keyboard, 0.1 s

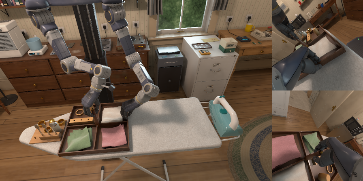R -260 650 603, 0 100 0, -70 0 -72, 10, tips 15 33 124, 24 58 125, 6 58 125, -10 43 56, -22 42 51. L -87 743 672, -14 99 -1, 99 14 7, 1, tips 15 -39 125, 21 -55 126, 4 -56 126, -14 -56 122, -27 -50 109. Base. Camera 1649, -3 64 77, 100 5 0

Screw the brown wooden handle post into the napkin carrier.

R> e6 x10 index 0 1 1 L> x1 index 1 -1 1
